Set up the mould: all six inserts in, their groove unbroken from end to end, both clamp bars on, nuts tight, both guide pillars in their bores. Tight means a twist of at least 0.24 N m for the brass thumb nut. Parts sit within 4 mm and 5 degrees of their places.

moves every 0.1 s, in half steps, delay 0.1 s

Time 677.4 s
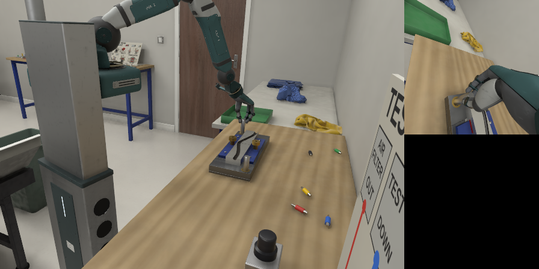C521 R551597555499600499593501538011t516533624i521559625m504559625e488466525

R499506498499500498500
R500506500
R501506502
R500504500500500500500
R500504500
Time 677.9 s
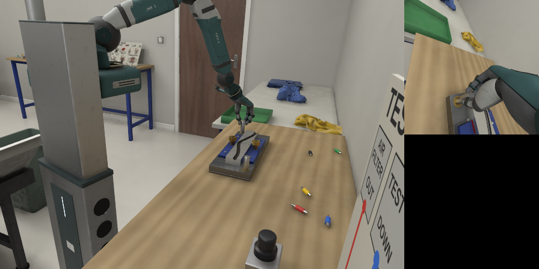C521 R551599555500600500592500538011t516533624i521559625m504559625e488468525

R500504500
R500504500
R500504500
R500504500
hold
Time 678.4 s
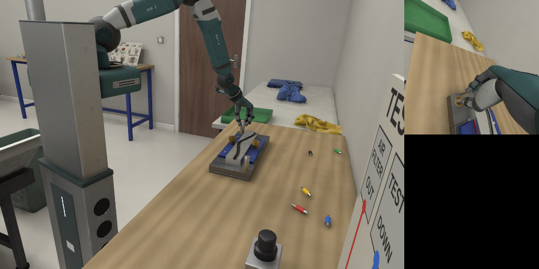C521 R551601555500600500592501538011t516533624i521559625m504559625e489469526

R500504500
hold
R500498500
hold
hold
hold
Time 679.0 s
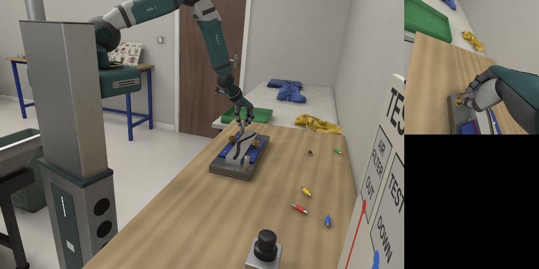C521 R551601555500600500592501538011t516533624i521559625m504559625e489469526

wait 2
R499500498t501515495i499493497m500493497
Rt500507498i500497499m500497499
Rt500499500i500501500m500501500
Rt500497500i500502500m500503500
Rt500495500i500504500m500505500
Rt500488500i500513500m501512500
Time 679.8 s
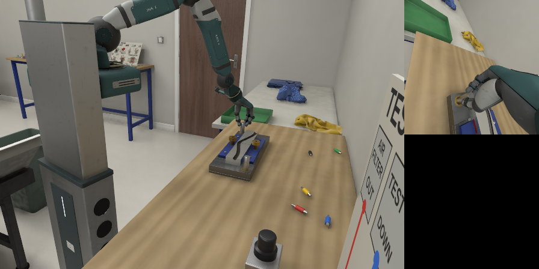C521 R551601555500600500592500538015t516531624i521561625m504561625e489469526

Rm501511500
Rt499494500i500508500
Rm500503500
hold
hold
R500492500
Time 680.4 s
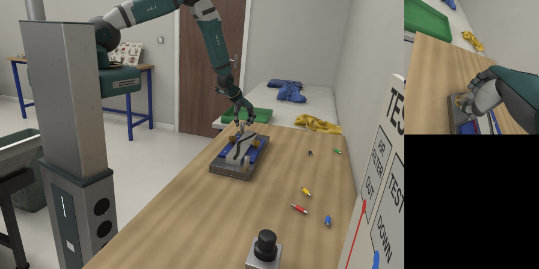C521 R551601555500600500592500538038t515520624i521573625m504573625e489469526

R502480499
R500466500
R499456498t500497500i500504500m500504500
R496450501t500495500i500505500m500505500
R493448504t500497500i500503500m500503500
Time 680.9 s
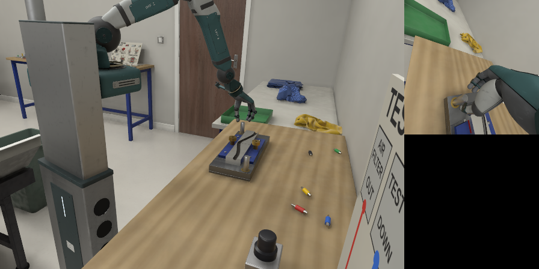C521 R551594555500600500593500538039t515520624i521574625m504574625e486464524

R483452507500498500500t500486500i500513500m500513500
R473458507500496500500t500489501i500506501m500507501
R465464509500494500500t500487500i500512500m500512500
R460468513500494500500t501482499i500519500m500519500
R456472514501494502500t501482498i500519499m500520499
